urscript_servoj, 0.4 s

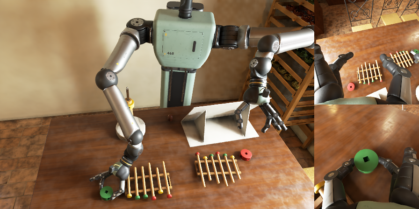R joints 79 19 -127 68 -47 -51 -96, 724 -284 20, 68 -46 -58, -52 -85 6, 50, tips 0 -35 145, 23 91 138, 0 33 146, -23 95 135. L joints 128 65 -109 127 -66 -17 -125, 593 280 402, 74 -7 -67, -9 -100 0, 66, tips 0 43 145, 23 -103 129, 0 -41 147, -23 -102 129. Torso joints 731. Base. Camera 1199 -26 1036, -73 -6 -68, -11 99 2
servoj([1.3872, 0.3269, -2.2159, 1.1955, -0.8183, -0.8841, -1.6802]) # right
rq_move(154) # right
set_thumb([0.000, -0.035, 0.145]) # right
set_index([0.023, 0.091, 0.138]) # right
set_middle([0.000, 0.033, 0.146]) # right
set_ring([-0.023, 0.095, 0.135]) # right
servoj([2.2397, 1.1410, -1.9006, 2.2221, -1.1593, -0.3048, -2.1876]) # left
rq_move(122) # left
set_thumb([0.000, 0.043, 0.145]) # left
set_index([0.023, -0.103, 0.129]) # left
set_middle([0.000, -0.041, 0.147]) # left
set_ring([-0.023, -0.102, 0.129]) # left
set_torso([0.731])
set_base([0.000, 0.000, 0.0000])

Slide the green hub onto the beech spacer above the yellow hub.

servoj([1.4269, 0.3548, -2.1916, 1.2559, -0.8727, -0.8947, -1.6615]) # right
rq_move(183) # right
set_thumb([0.000, -0.006, 0.135]) # right
set_index([0.023, 0.086, 0.141]) # right
set_middle([0.000, -0.010, 0.128]) # right
set_ring([-0.023, 0.088, 0.141]) # right
set_base([0.000, 0.000, 0.0001])
